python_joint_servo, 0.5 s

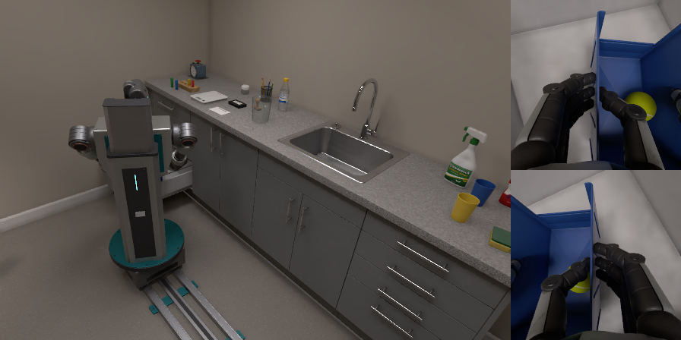R joints 34 -6 -39 34 4 -29 119, 729 -83 289, 59 19 -78, 20 -98 -8, 0, tips 0 -11 144, 23 5 147, 0 5 147, -23 5 147. L joints 31 -10 -38 33 -21 -35 151, 707 66 288, 62 -1 -79, 8 -99 8, 0, tips 0 8 145, 23 -8 146, 0 -8 147, -23 -8 147. Torso joints 393. Base. Camera -1564 -169 1679, 82 -25 -51, -24 -97 8
right.servo_j([0.594, -0.100, -0.683, 0.599, 0.078, -0.505, 2.073])
right.gripper.move(0.000)
right.move_thumb(0.000, -0.011, 0.144)
right.move_index(0.023, 0.005, 0.147)
right.move_middle(0.000, 0.005, 0.147)
right.move_ring(-0.023, 0.005, 0.147)
left.servo_j([0.541, -0.178, -0.664, 0.572, -0.363, -0.607, 2.641])
left.gripper.move(0.000)
left.move_thumb(0.000, 0.008, 0.145)
left.move_index(0.023, -0.008, 0.146)
left.move_middle(0.000, -0.008, 0.147)
left.move_ring(-0.023, -0.008, 0.147)
torso.move(0.393)
base.move(0.000, 0.000, 0.000)

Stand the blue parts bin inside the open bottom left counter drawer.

right.servo_j([0.594, -0.100, -0.684, 0.599, 0.082, -0.503, 2.069])
right.gripper.move(0.016)
right.move_thumb(0.000, -0.022, 0.145)
right.move_index(0.023, 0.018, 0.147)
right.move_middle(0.000, 0.018, 0.147)
right.move_ring(-0.023, 0.018, 0.147)
left.servo_j([0.540, -0.178, -0.664, 0.572, -0.362, -0.605, 2.640])
left.gripper.move(0.015)
left.move_thumb(0.000, 0.020, 0.145)
left.move_index(0.023, -0.018, 0.146)
left.move_middle(0.000, -0.018, 0.147)
left.move_ring(-0.023, -0.018, 0.147)
